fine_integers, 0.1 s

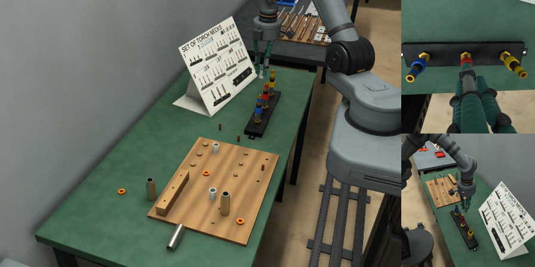R 450 -399 192, 0 1 -100, 68 -73 0, 20. Base. Camera 168 997 892, 29 -76 -58, -93 -36 0
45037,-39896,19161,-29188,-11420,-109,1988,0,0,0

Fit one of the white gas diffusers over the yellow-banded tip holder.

43892,-45982,20034,-29278,-11429,-112,44,-1,12,0
